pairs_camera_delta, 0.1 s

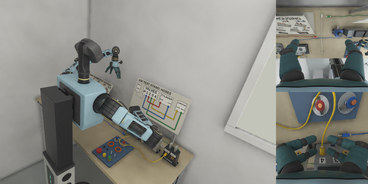R -52 332 1222, -13 90 42, -73 -37 57, 22, tips 19 -19 109, 19 19 109, -19 19 109, -19 -19 109. L -222 -153 1414, -15 91 39, 73 37 -57, 112, tips 19 66 131, 19 -66 131, -19 -88 119, -19 87 120. Base. Camera 856, 15 -91 -39

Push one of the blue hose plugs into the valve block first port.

R: position x=+19 y=-38 z=-46 rotation rx=-0.3 ry=-4.6 rz=-0.9 grip=+1 thumb thumb_x=+0 thumb_y=+0 thumb_z=+0 index index_x=+0 index_y=+1 index_z=+0 middle middle_x=+0 middle_y=+0 middle_z=+0 ring ring_x=+0 ring_y=+0 ring_z=+0 | L: position x=+0 y=+0 z=+0 rotation rx=+0.0 ry=+0.0 rz=-0.1 thumb thumb_x=+0 thumb_y=+0 thumb_z=+0 index index_x=+0 index_y=+0 index_z=+0 middle middle_x=+0 middle_y=+1 middle_z=+0 ring ring_x=+0 ring_y=+0 ring_z=+0 | base forward=+0 left=+0 turn_left=+0.0
